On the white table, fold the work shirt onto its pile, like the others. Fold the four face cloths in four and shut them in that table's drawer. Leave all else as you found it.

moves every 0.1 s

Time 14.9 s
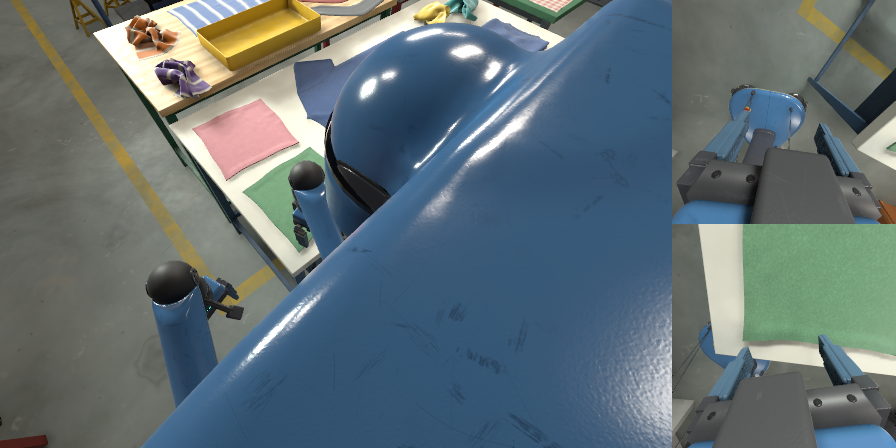C561 R483690351500600500548500587094e516654282 L430684291500600500549500587094e453649218 E439560

hold
E491490
E469465
E443434
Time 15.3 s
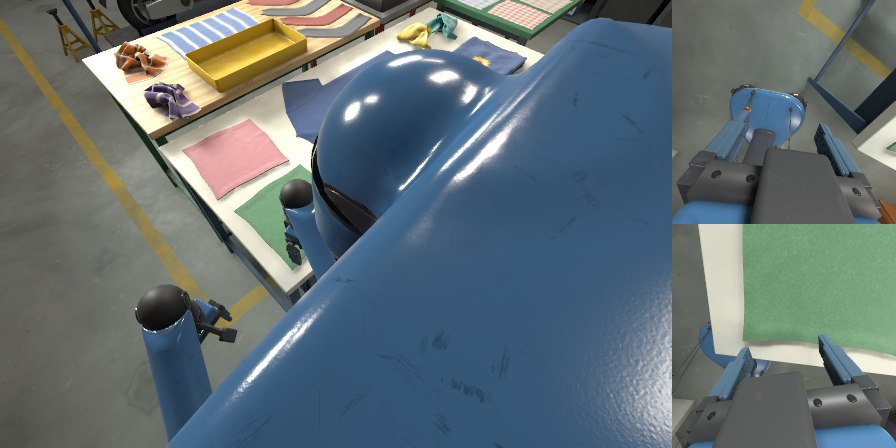C558 R477691350500600500545500589094e514654282 L428684287500600500545500589094e454650215 E437558

E423411
E418406
E432423
E459453
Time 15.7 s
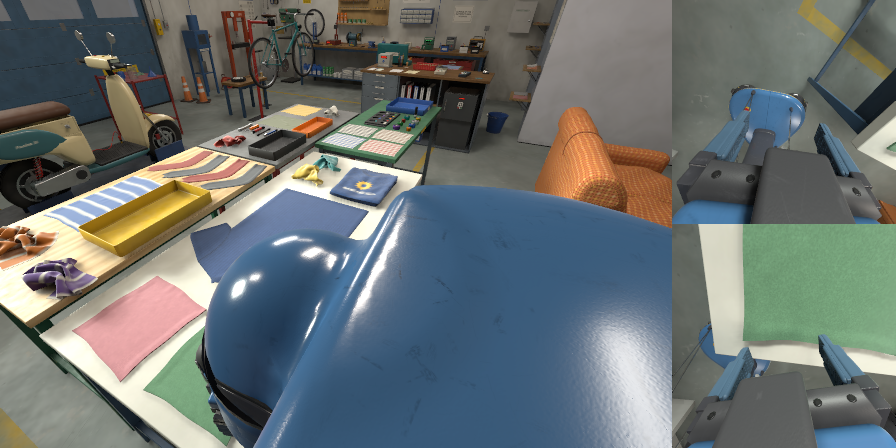C535 R438700331500600500511500599094e495663280 L413693255500600500511500599094e462659197 E416534

hold
hold
hold
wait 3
E503500
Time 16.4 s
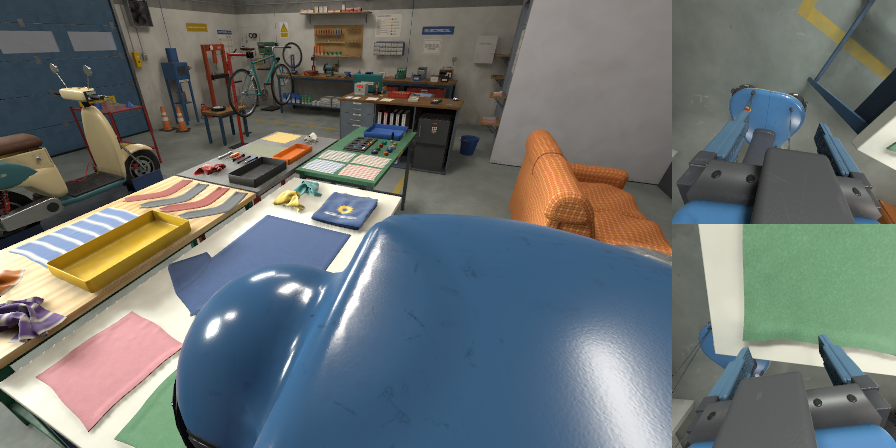C532 R434701328500600500507500600094e493664279 L412694251500600500507500600094e463660195 E414531

E520501
E548502
E581504
E610505
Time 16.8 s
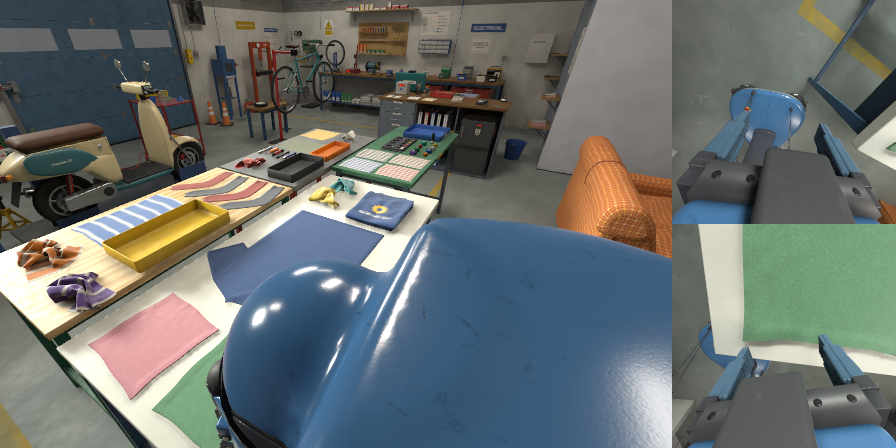C532 R452701338500600500524500597094e502664280 L417694266500600500524500597094e458659202 E424532

E632506
E643506
E643506
E632505
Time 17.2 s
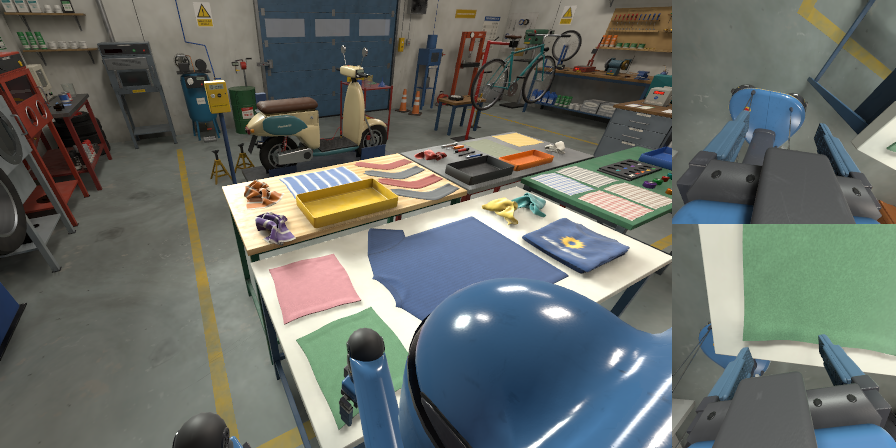C534 R523700345500600500575500566094e531663269 L454693305500600500575500566094e451659229 E459533

E609504
E578503
hold
hold
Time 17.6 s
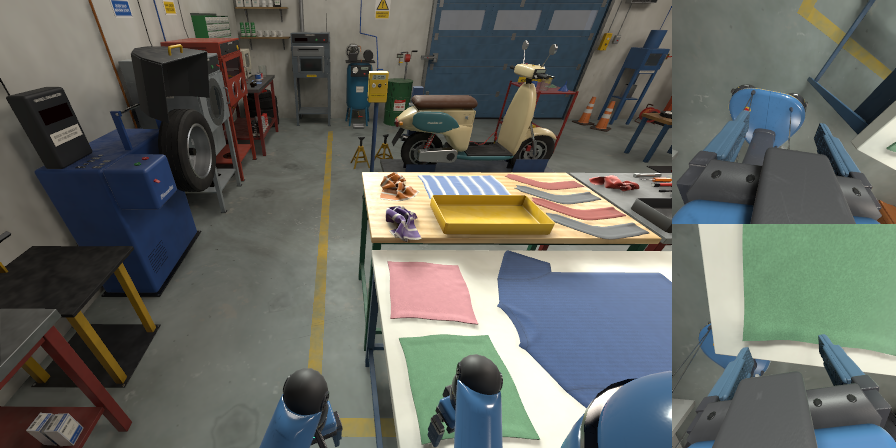C535 R567700326500600500595500532094e545663253 L488693317500600500595500532094e455658248 E481534

hold
hold
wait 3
E503500
E517499
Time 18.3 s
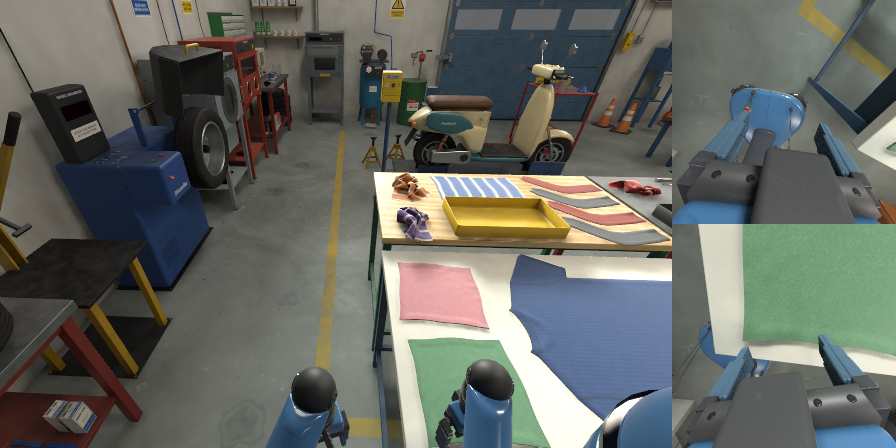C535 R569700325500600500595500530094e545663252 L489693317500600500595500530094e456658249 E483534

E540497
E568494
E597492
E622490
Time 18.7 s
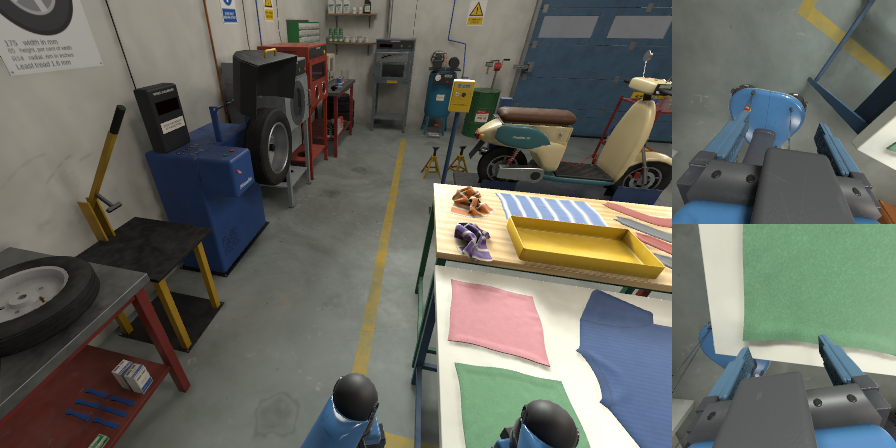C534 R592700304500600500600500505094e550663239 L512693316500600500600500505094e463659259 E497533

E642488
E656487
E662487
E662487
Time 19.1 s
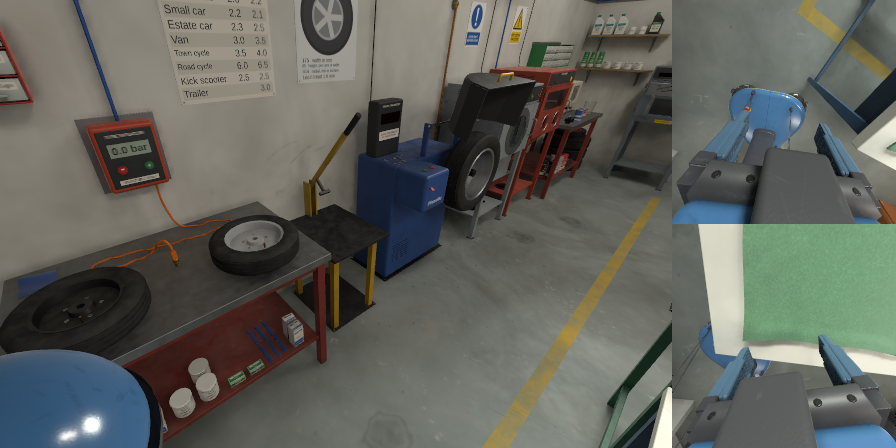C530 R619701230500600500582500442094e546665205 L564695289500600500582500442094e490660274 E535530

E655487
E642488
E622490
E596492
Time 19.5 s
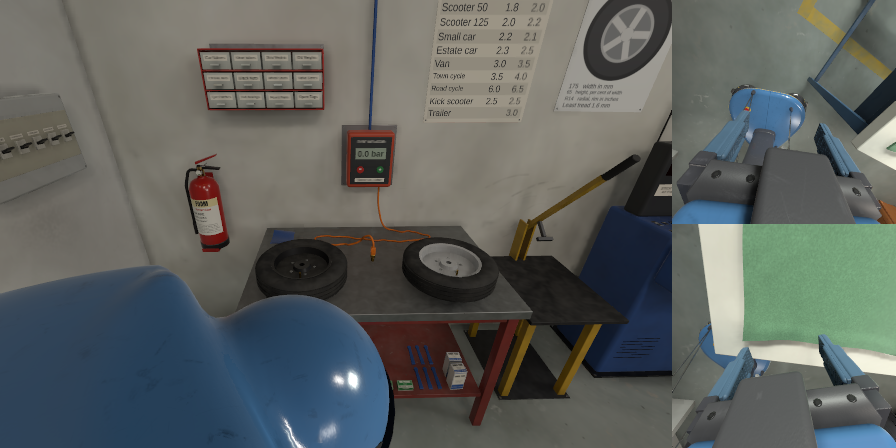C527 R596703157500600500530500405094e523666180 L588696236500600500530500405094e520661270 E572527

E566494
E537497
hold
hold
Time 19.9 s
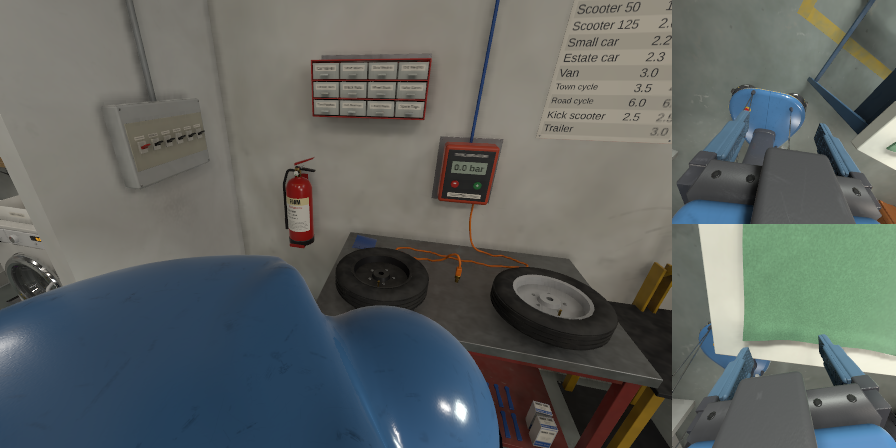C526 R578703136500600500508500400094e512666176 L588696216500600500508500400094e529662264 E586526

hold
hold
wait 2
E497501
E482505
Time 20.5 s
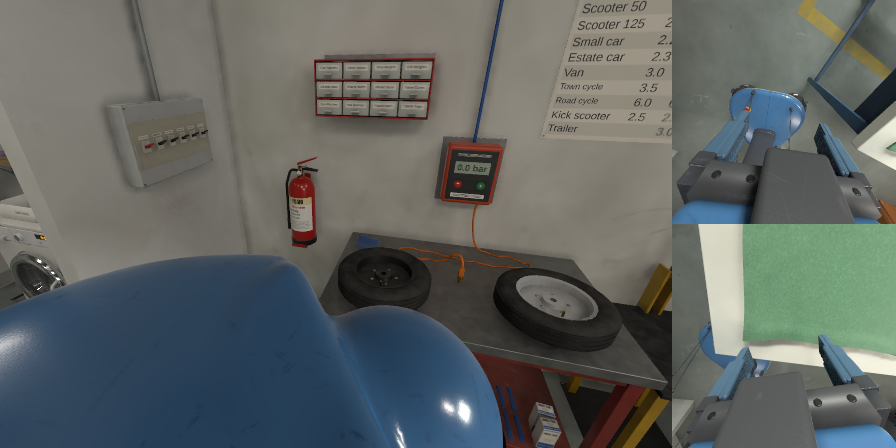C526 R578703136500600500508500400094e512666176 L588696216500600500508500400094e529662264 E585526

E456511
E426519
E396528
E372534
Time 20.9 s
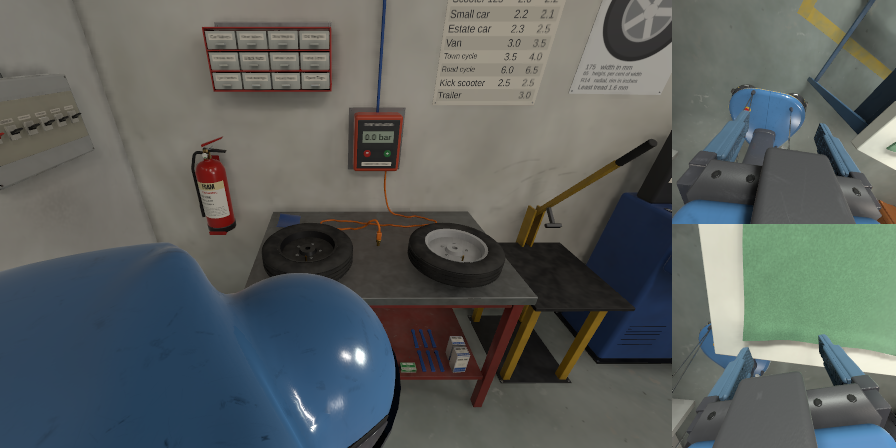C532 R604701169500600500541500409094e528664184 L587694247500600500541500409094e515660272 E566531

E354539
E345541
E345541
E355539
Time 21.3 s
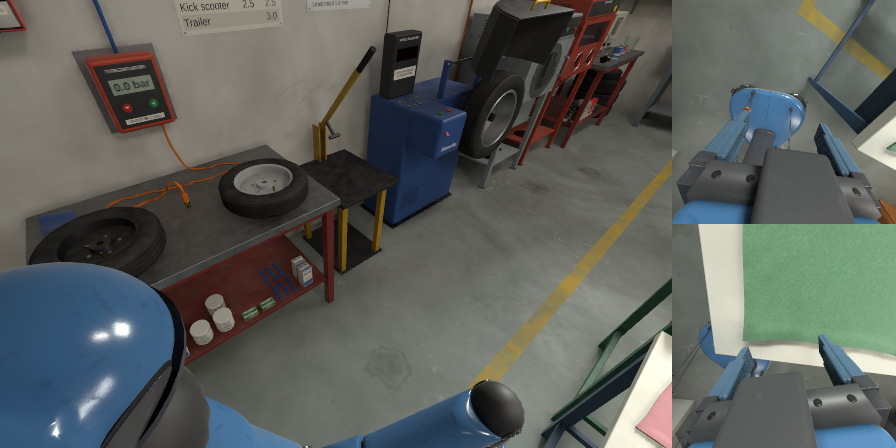C542 R617697249500600500589500455094e549660213 L555690299500600500589500454094e483656273 E527541

E372534
E397528
E428519
hold
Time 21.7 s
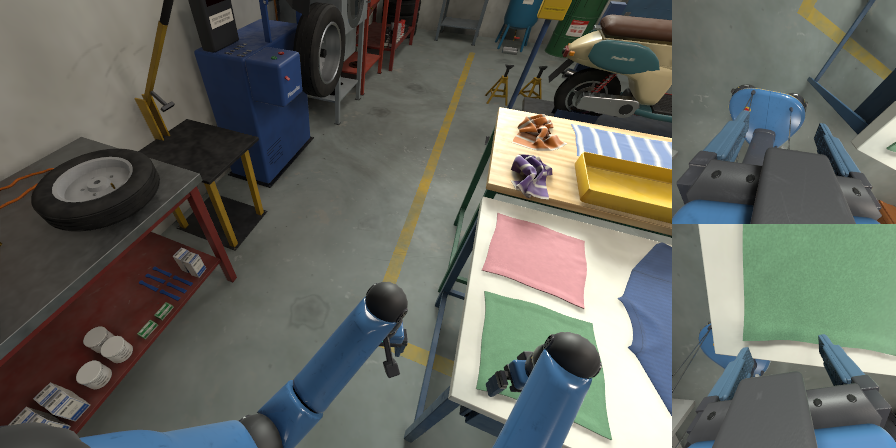C548 R598695298500600500600500497094e551658237 L520688317500600500600500497094e465653264 E502548

hold
hold
hold
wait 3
R500499500 L500499500
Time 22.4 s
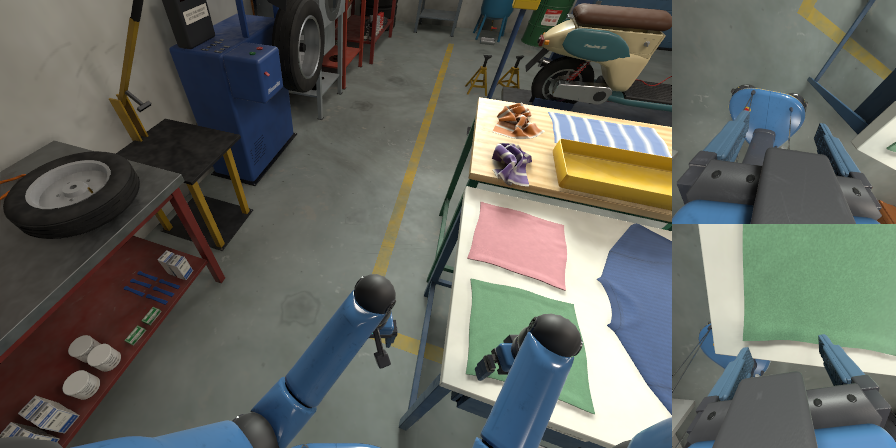C549 R595694302500600500600500500094e551658239 L517687318500600500600500500094e464653262 E500549

R500494500e500495500 L500494500e500495500
R500487500e500487500 L500487500e500487500
R500480500e500481500 L500480500e500481500
R500475500e501480501 L500475499e501479501
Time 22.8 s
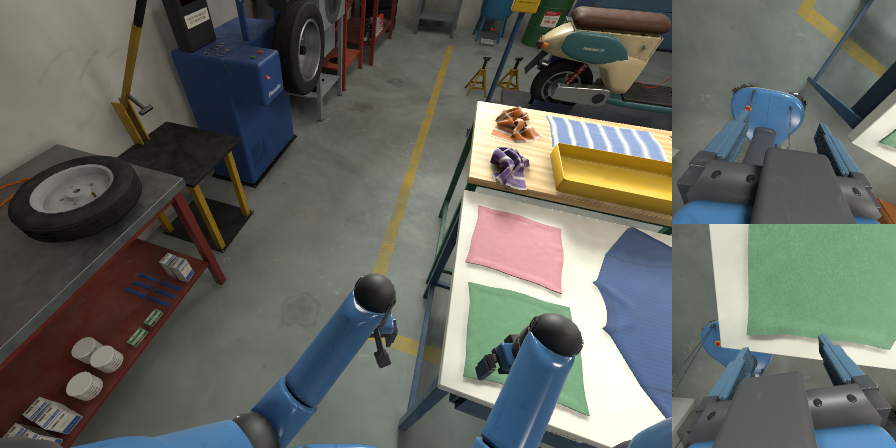C549 R595693302500600500600500500094e551659239 L517687318500600500600500500094e464654263 E500549

R500475500e501480501 L500475500e501480501
R500479500e500480500 L500479500e500480500
R500481500e500480499 L500481500e500480500
R500481499e500480499 L500481500e500480500
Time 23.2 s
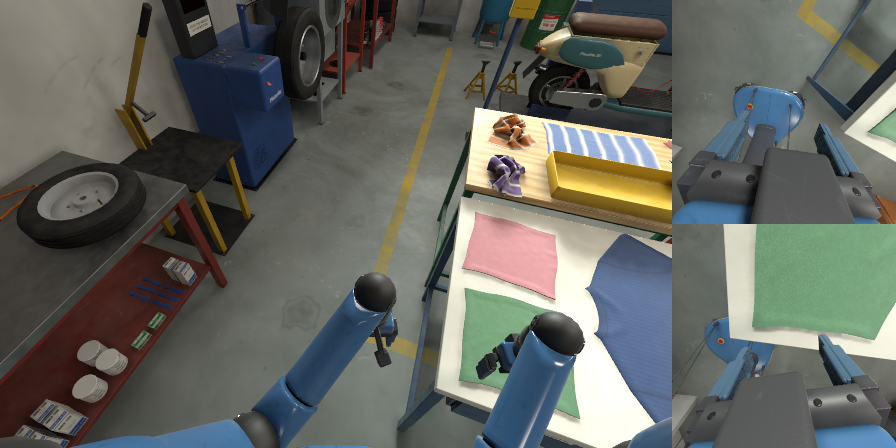C549 R595693302500600500600500500094e551658239 L517686318500600500600500500094e465653263 E500549

R500480499e500480500 L500480500e500480500
R500480500e500480500 L500480500e500480500
R500483500e499480499 L500483500e499480499
R499490500e499483498 L500489500e498484498
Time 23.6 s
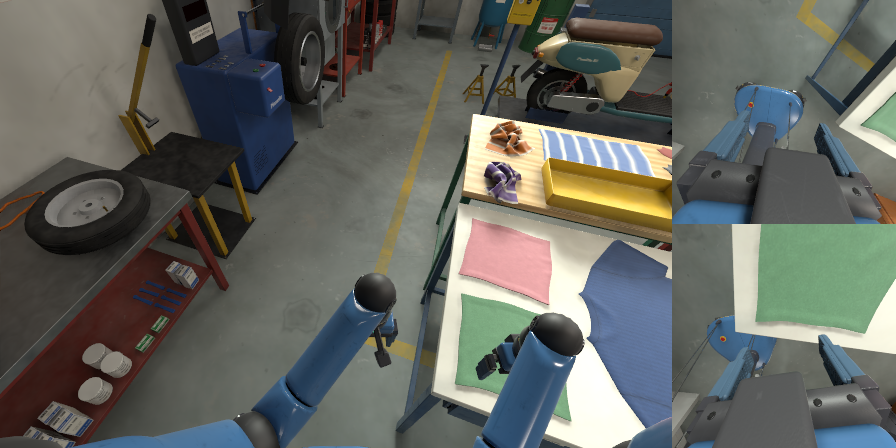C549 R595694302500600500600500500094e551659239 L517687318500600500600500500094e465654263 E500549

hold
R500499500
hold
L500499500
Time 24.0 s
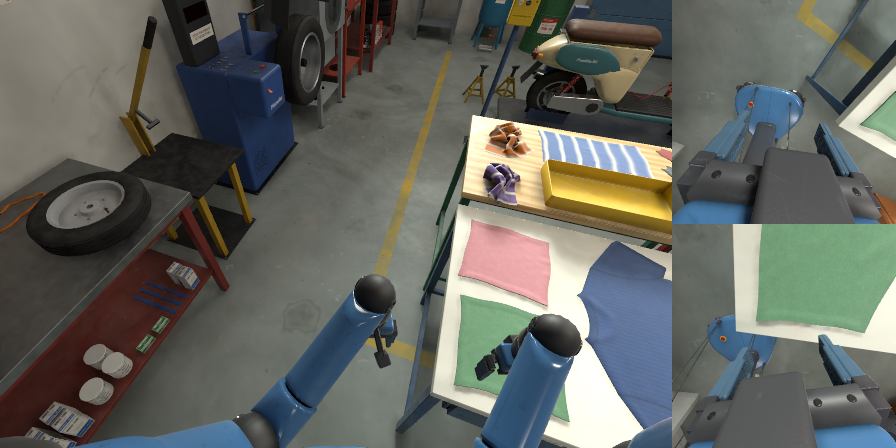C549 R595694302500600500600500500094e551658239 L517687318500600500600500500094e464653263 E500549

hold
B497500497
B488500489
B475501477
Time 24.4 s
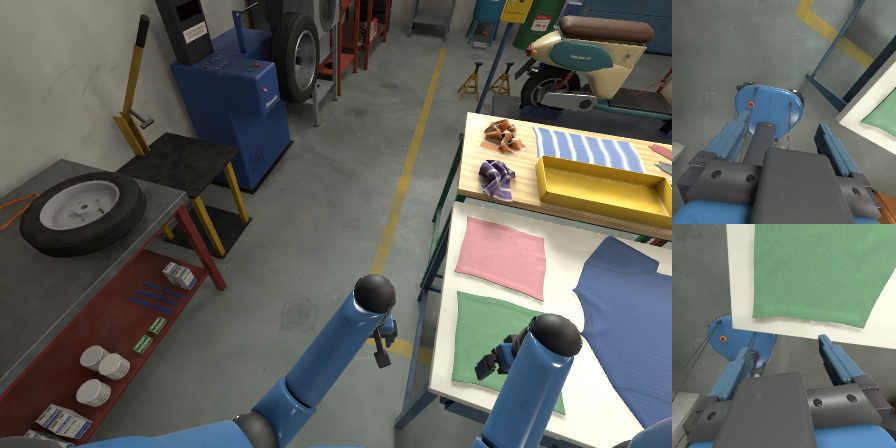C549 R595694300500600499600500500094e551657239 L517688317500600499600500500094e464653261 E500549

B461501465
B451502455
B444502449
B442503447
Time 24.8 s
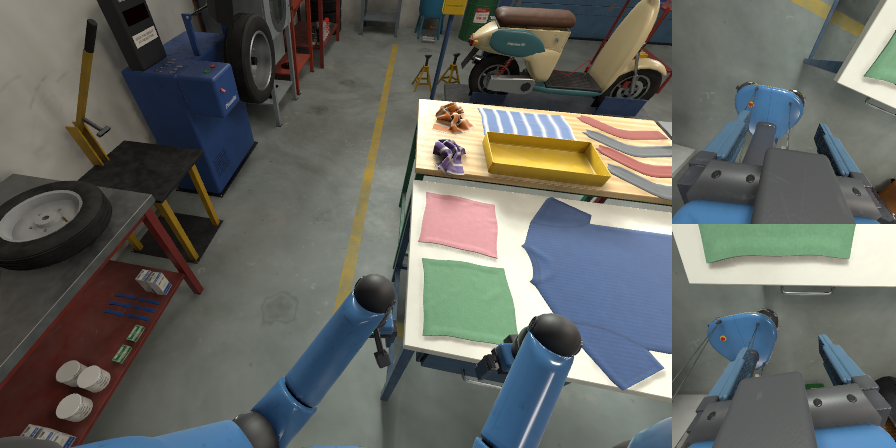C549 R595694302500600500600500500094e549658244 L516687318500600500600500500094e463653266 E500549

B443503448
B448503451
B457502459
B467501468
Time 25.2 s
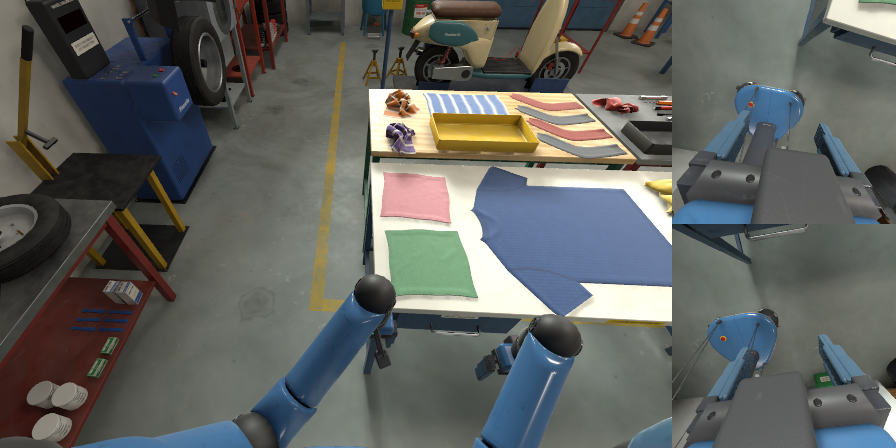C549 R595694302500600500600500500094e550658243 L517687318500600500600500500094e464653265 E500549

B480500481
hold
B500498499
B501495500
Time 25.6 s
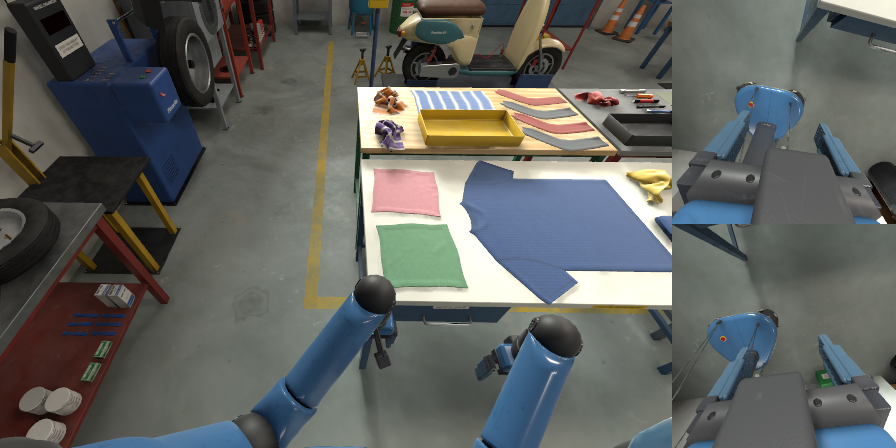C549 R595694302500600500600500500094e551658239 L517687318500600500600500500094e464653262 E500549

B500491500
B500487500
B499483500
B499481500
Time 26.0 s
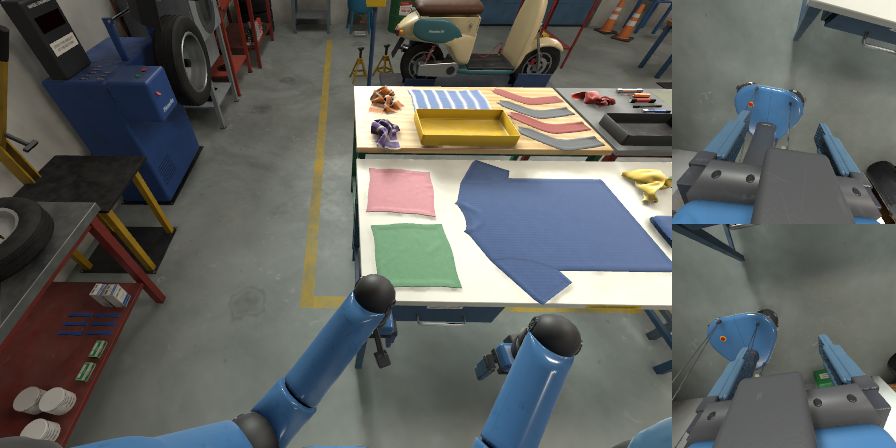C549 R595694302500600500600500500094e550658240 L517687318500600500600500500094e463653263 E500549

B500478500
B501475500
B500471500
B500468500
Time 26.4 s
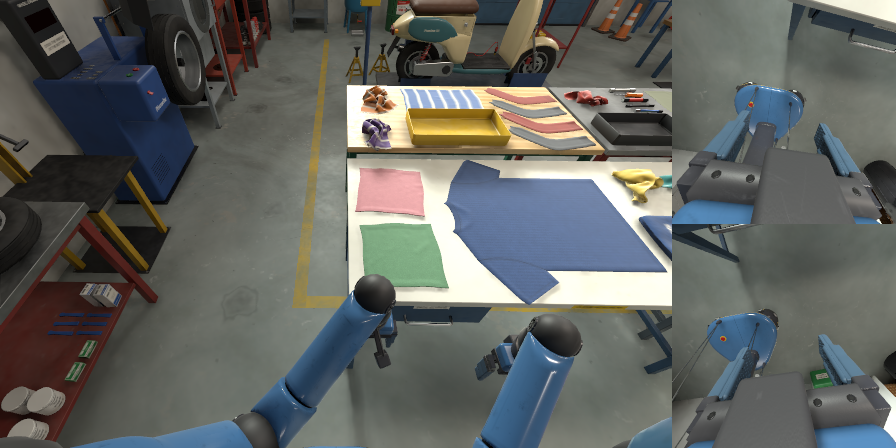C549 R596694301500600500600500500094e550657238 L517688317500600500600500500094e463653262 E500549

B500466500
B500463500
B500460499
B500458499
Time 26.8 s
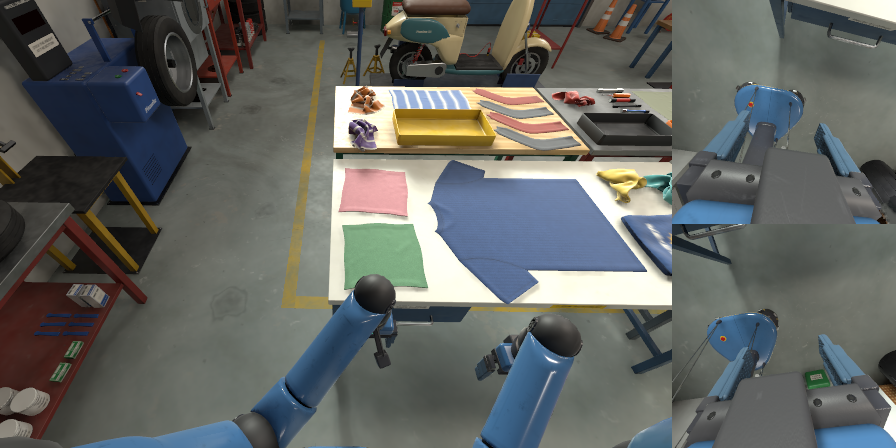C549 R595694302500600500600500500094e548658239 L517687318500600500600500500094e462653263 E500549

B500456500
B500454500
B500452499
B500450499
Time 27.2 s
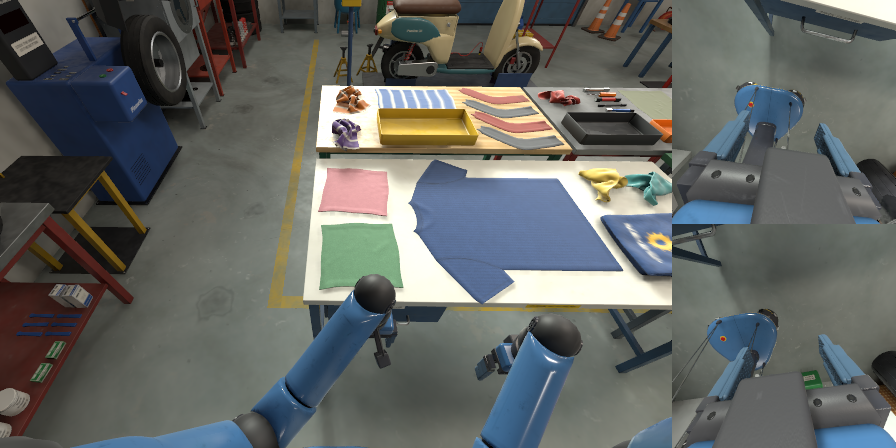C549 R595694302500600500600500500094e551658239 L517687318500600500600500500094e465653262 E500549

B500449500
B500448500
B500446499
B500445499
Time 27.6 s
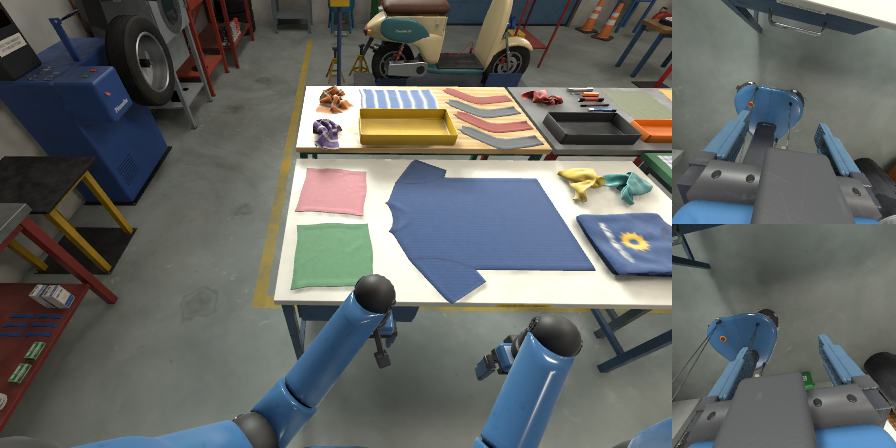C549 R595694302500600500600500500094e548658239 L517687318500600500600500500094e461653262 E500549

B500444500
B500443500
B500443499
B500444499
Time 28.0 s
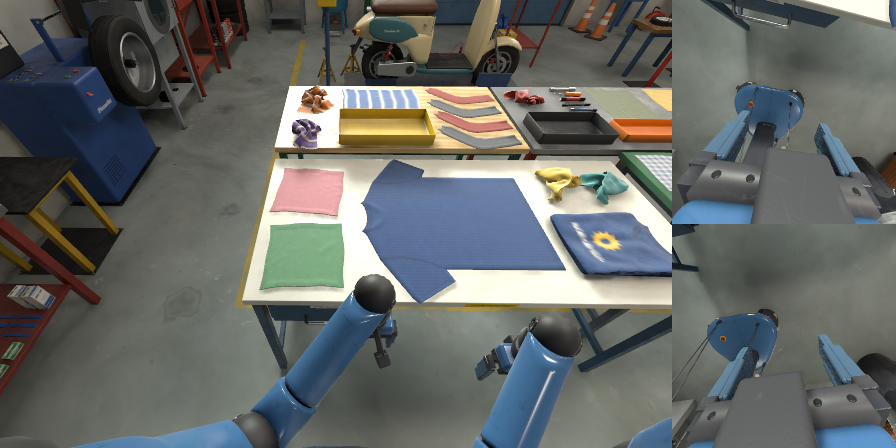C549 R595694302500600500600500500094e547658239 L516687318500600500600500500094e461653263 E500549

B500444499
B500443499
B500444500
B500445500
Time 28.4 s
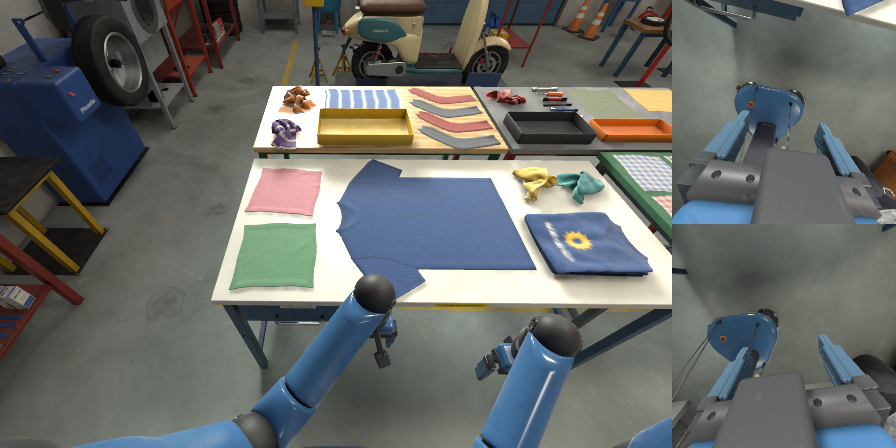C549 R595694302500600500600500500094e547658239 L517687318500600500600500500094e461653263 E500549

B500446499
B500447499
B500448500
B500449500
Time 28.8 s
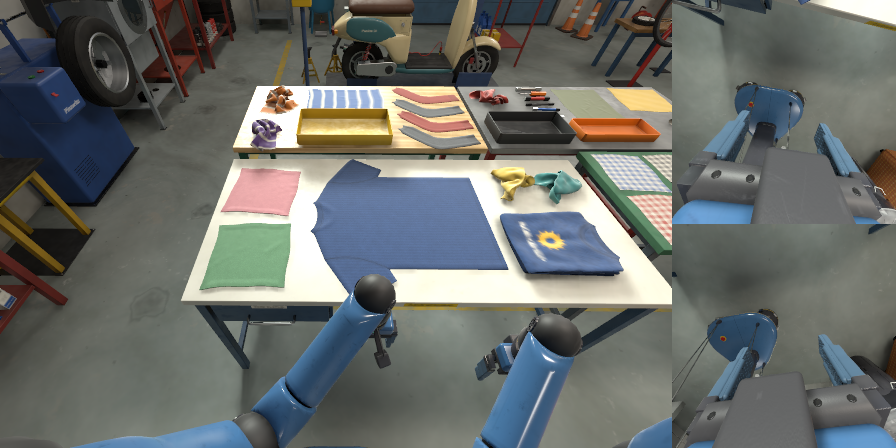C549 R595694302500600500600500500094e548658239 L517687318500600500600500500094e461653263 E500549

B500451499
B500453499
B500456500
B500458500
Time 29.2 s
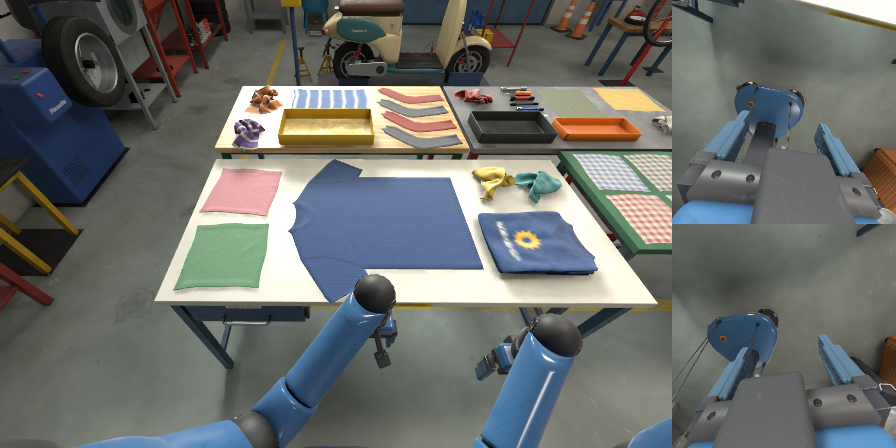C549 R595694302500600500600500500094e550658239 L516687318500600500600500500094e464653263 E500549

B500460499
B500462499
B500464500
B500468500
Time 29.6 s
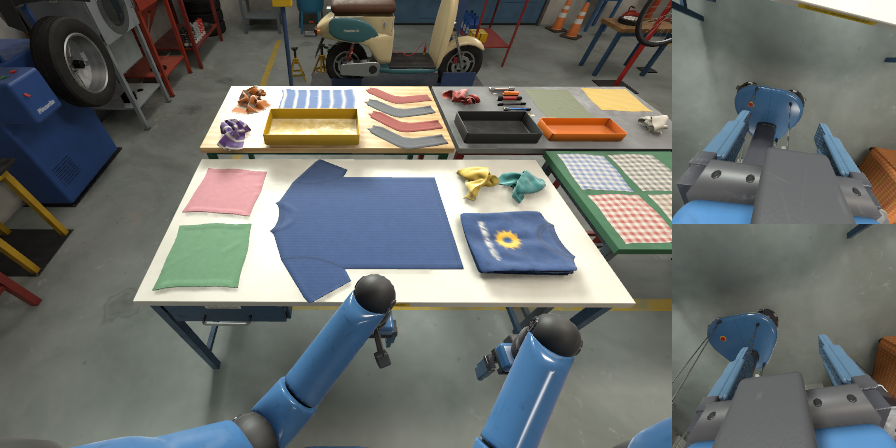C549 R595694302500600500600500500094e548658239 L516687318500600500600500500094e462653263 E500549

B500471500
B500474500
B500476500
B500480499
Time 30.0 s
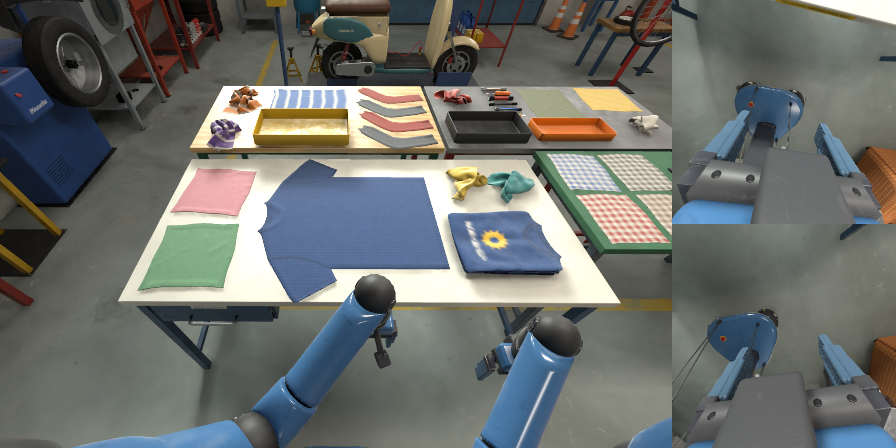C549 R595694302500600500600500500094e550658239 L517687318500600500600500500094e464653263 E500549

B500483499
B500486500
B500490500
B500494500
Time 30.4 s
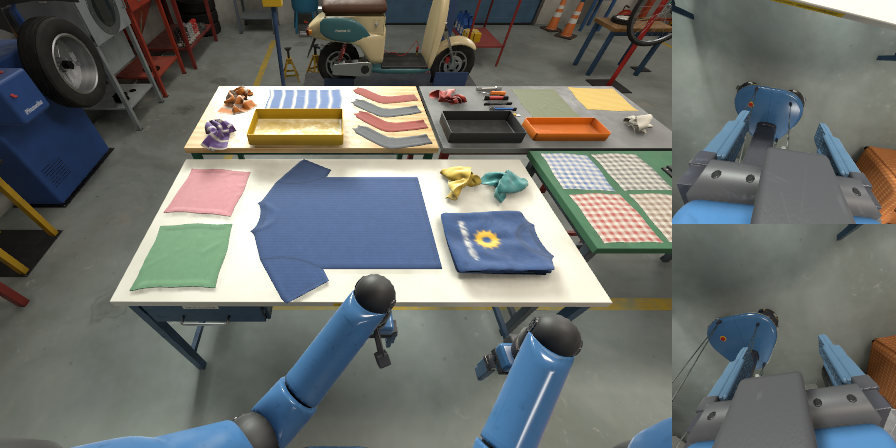C549 R595694302500600500600500500094e549658239 L516687318500600500600500500094e463653262 E500549

B500497500
hold
hold
hold
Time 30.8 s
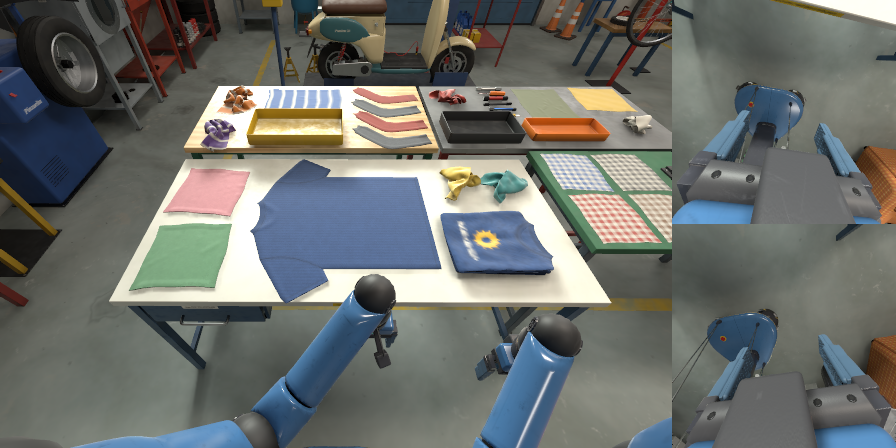C549 R595694302500600500600500500094e551658239 L517687318500600500600500500094e464653263 E500549

hold
hold
B501499500
B505497500
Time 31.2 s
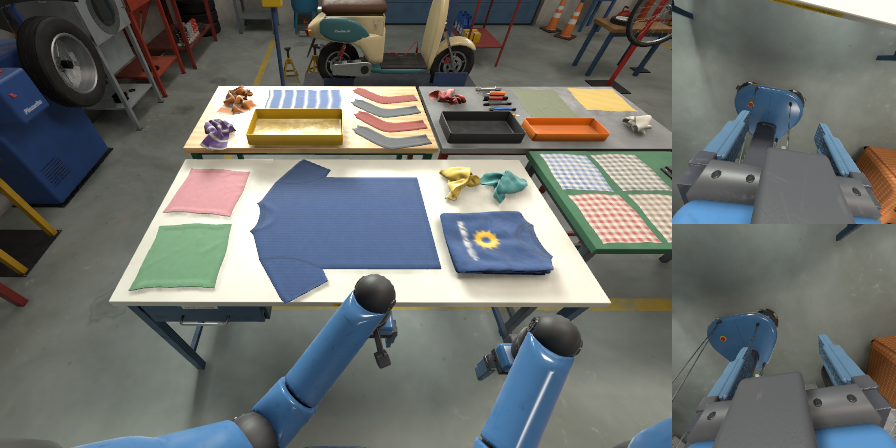C549 R595694302500600500600500500094e550658239 L517687318500600500600500500094e464653263 E500549

B511494500
B516491501
B521489501
B525486501
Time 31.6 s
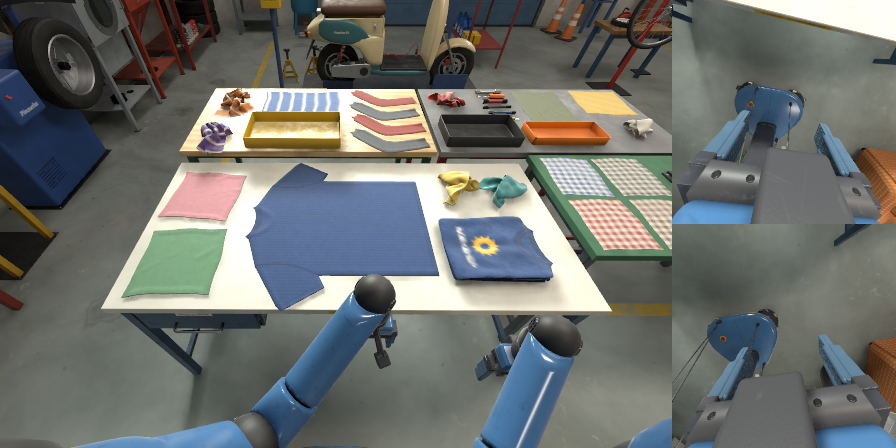C549 R595694302500600500600500500094e550658238 L517687318500600500600500500094e464653261 E500549

B529483501
B532482501
B535481501
B536480501
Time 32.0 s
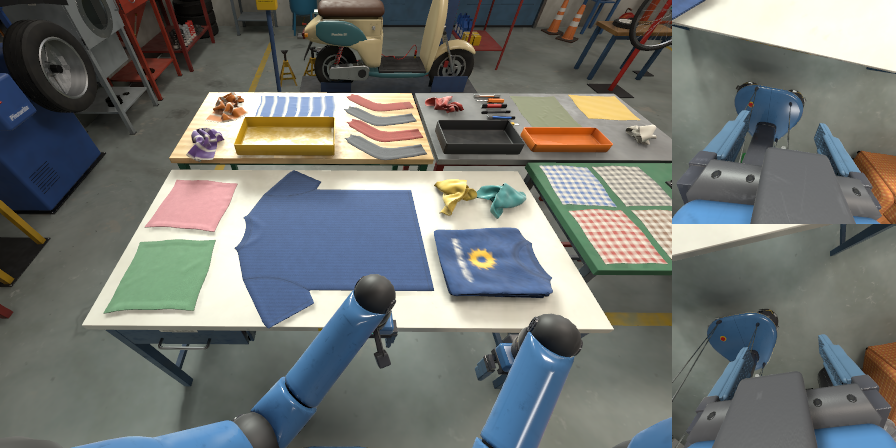C549 R595694302500600500600500500094e550658239 L517687318500600500600500500094e464653263 E500549

B538478501
B539478501
B539478501
B537479501
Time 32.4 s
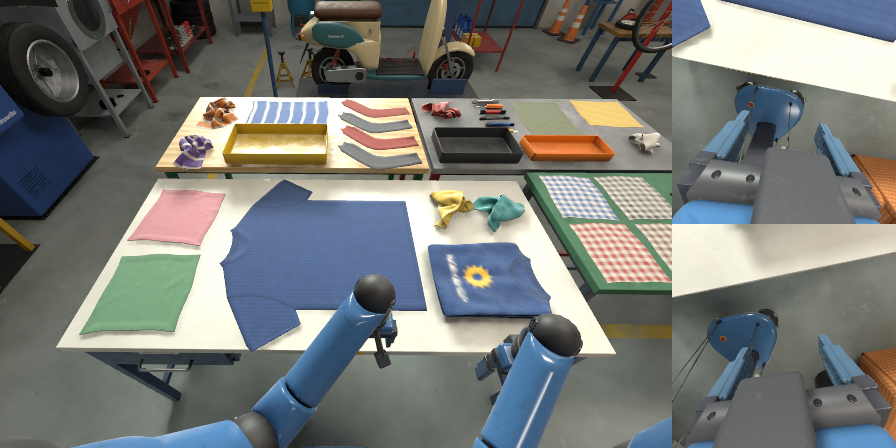C549 R595694301500600500600500500094e549657237 L517687318500600500600500500094e463653260 E500549

B536480501
B534481501
B531483501
B527485501
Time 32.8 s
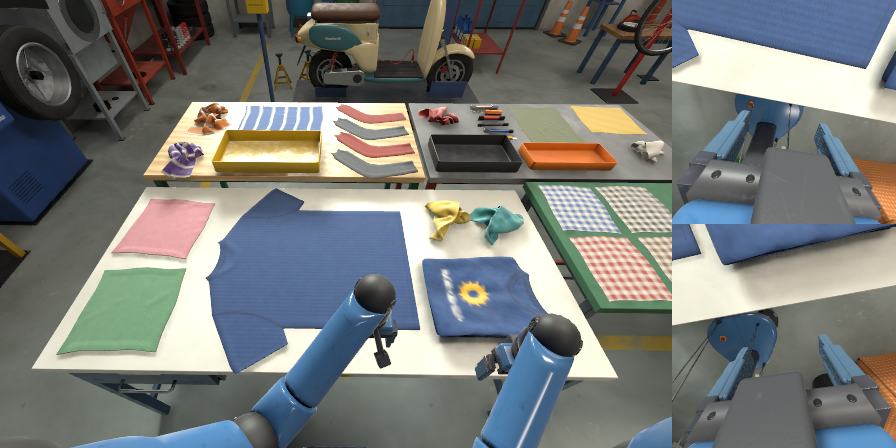C549 R595694301500600500600500500094e550657237 L516688318500600500600500500094e463653261 E500549

B523487501
B519489501
B514492501
B509495500
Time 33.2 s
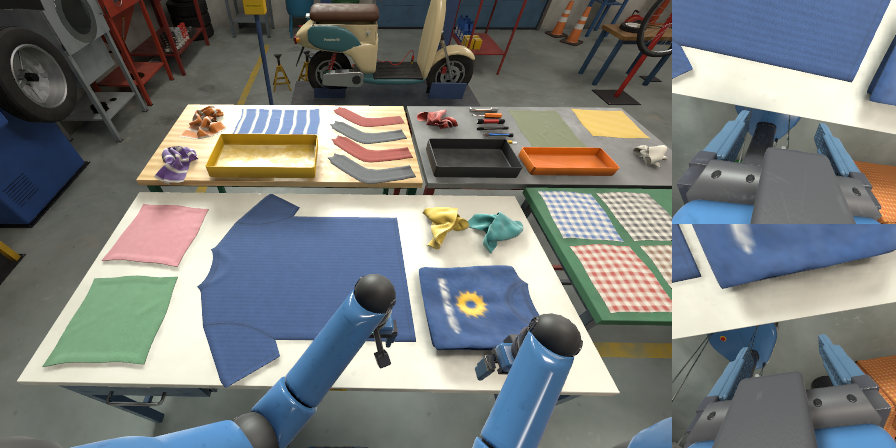C549 R595694301500600500600500500094e550657238 L516688318500600500600500500094e464653261 E500549

hold
hold
hold
hold
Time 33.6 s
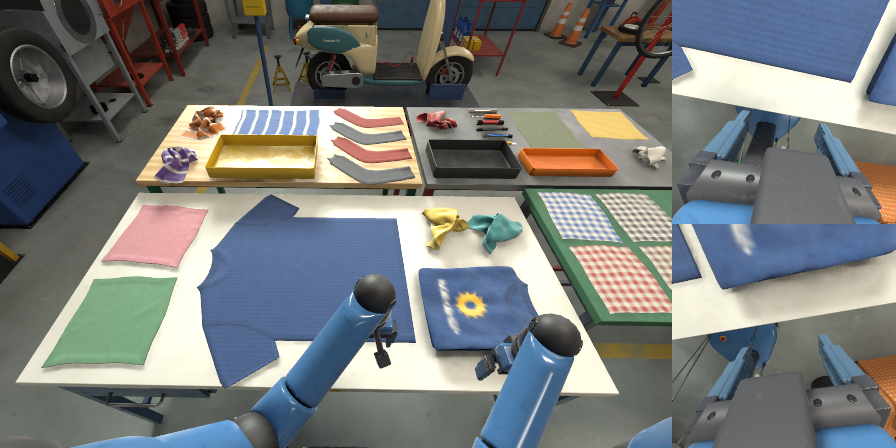C549 R595694302500600500600500500094e551658240 L517687318500600500600500500094e465653263 E500549

hold
hold
E499502
E499515
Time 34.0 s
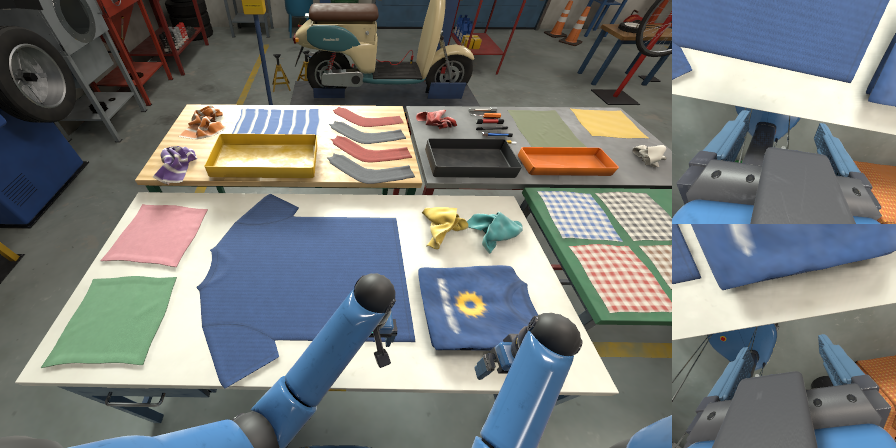C549 R595694302500600500600500500094e550657239 L516687318500600500600500500094e464653262 E500549

E500537
E500553
E500549
hold
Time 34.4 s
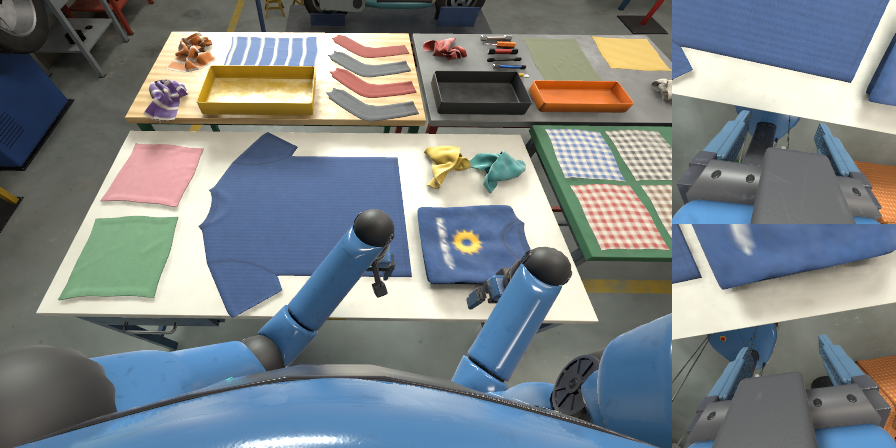C561 R595690305500600500600500501094e551654242 L516684321500600500600500500094e464649265 E500560

hold
hold
hold
hold
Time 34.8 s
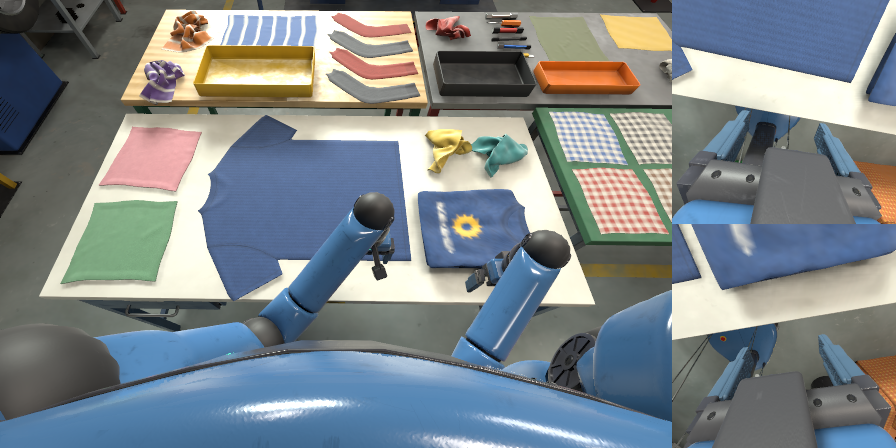C562 R595690305500600500600500501094e551653242 L516683321500600500600500500094e464649265 E500562

hold
hold
R497500503500497500500 L494501499500503500500
R493500506500493500496 L488502498500507500496
R489500509500490500500 L481504497500510500500
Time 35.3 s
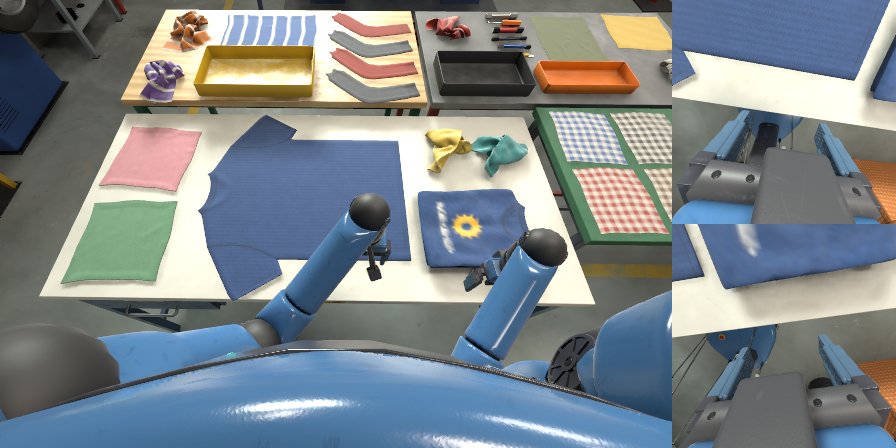C562 R593690306500600500600500506094e550653242 L514684321500600500600500495094e462649264 E500562

R486500512500487500493 L475505496500513500493
R485501513500486500500 L473506496500515500500
R485502513500486500500 L474507496500515500497
R485503513500486500500 L474507497500514500500
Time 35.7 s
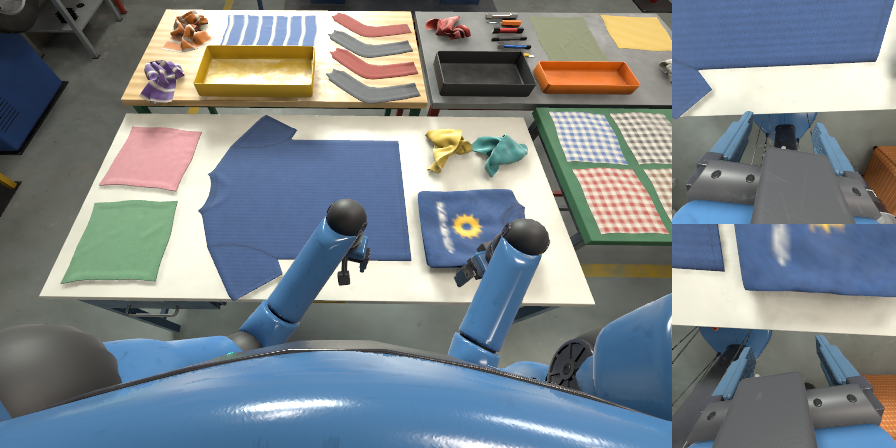C562 R587691312500600500596500526087e552653244 L502686319501600500596499474084e456652259 E500562

R485504513500486500495 L473508497500514500497
R485504512501486501500 L473508497500514501500
R486504512501486501497 L473508497500514501497
R486504512500486500500 L473509497500515500500
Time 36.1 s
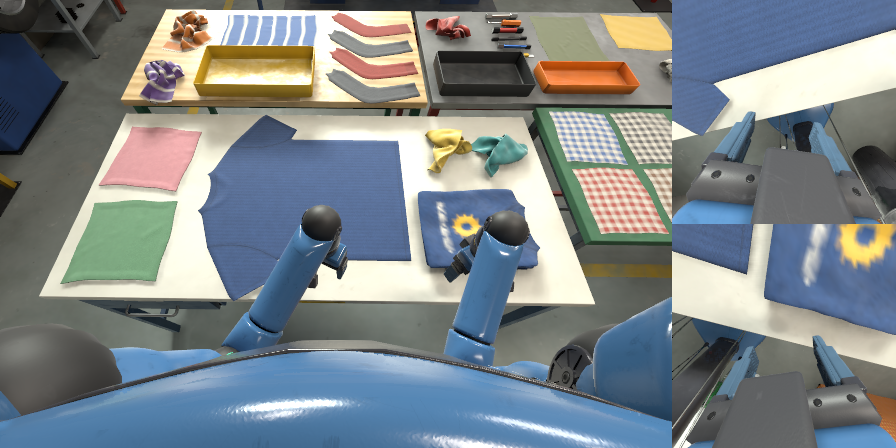C562 R581692317500600500590500544079e553653245 L492689318500600500590500456078e449653252 E500562

R485505512500486500497 L473510497500515500500
R485506512500486500500 L473510498500514500500
R485506512500486500500 L473509498501514501495
R486507511500486500500 L472510498501514501500
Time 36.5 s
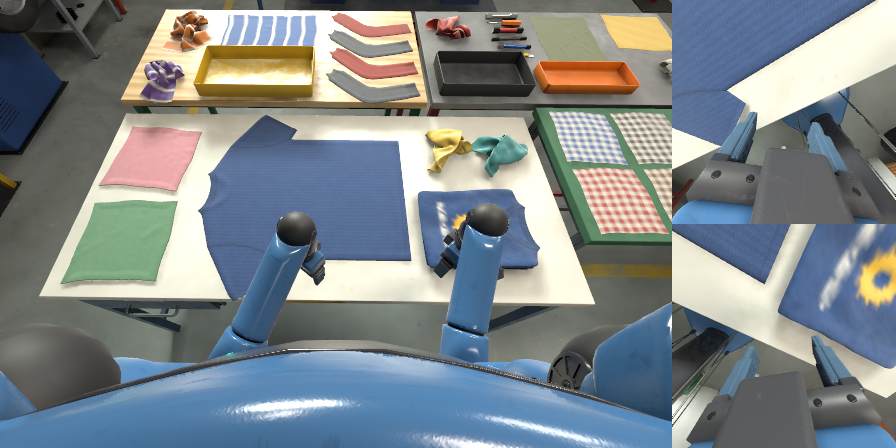C562 R574695323500600499576500565076e553653248 L478694316500600500575500434073e445653246 E500562

R486507511501486501495 L472511498500514500497
R485507511501486501500 L473511498500514500500
R485508511500486500497 L473511498500515501497
R486508511500486500500 L472511499500515501500
